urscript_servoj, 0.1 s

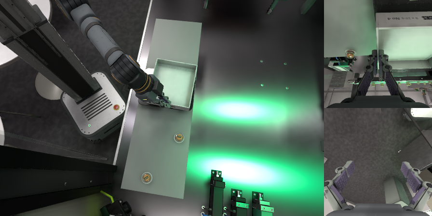R joints -19 84 89 84 -71 -1, 394 -549 173, 0 0 -100, 0 100 0, 106. L joints 8 0 88 -19 -75 43, 551 287 67, 36 32 -88, -66 75 0, 2. Torso joints 869. Camera 755 146 717, -29 17 -94, 59 81 -3
servoj([-0.3247, 1.4580, 1.5558, 1.4621, -1.2443, -0.0147]) # right
rq_move(0) # right
servoj([0.1443, -0.0010, 1.5410, -0.3363, -1.3060, 0.7479]) # left
rq_move(250) # left
set_torso([0.869])

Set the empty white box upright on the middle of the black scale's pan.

servoj([-0.3367, 1.4732, 1.5585, 1.4768, -1.2329, -0.0120]) # right
servoj([0.1494, -0.0124, 1.4905, -0.3462, -1.2575, 0.7613]) # left
rq_move(254) # left
